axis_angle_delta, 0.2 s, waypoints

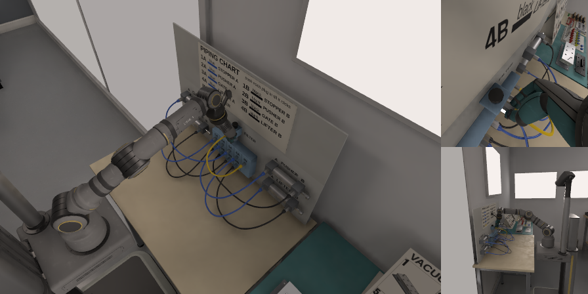R 645 -67 229, 32 41 -85, 0 -90 -44, 7, tips 11 29 104, 14 50 104, 3 48 105. Base. Camera 108 -642 1058, 43 50 -75, 76 -65 1

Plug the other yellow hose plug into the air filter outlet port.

position: 0.5 0.1 0.0; rotation: 0.16 -0.98 -0.08 0.3; gripper: 0.0; thumb: 0.6 3.2 -1.8; index: 0.3 -1.9 -0.8; middle: 0.1 -1.0 -0.5
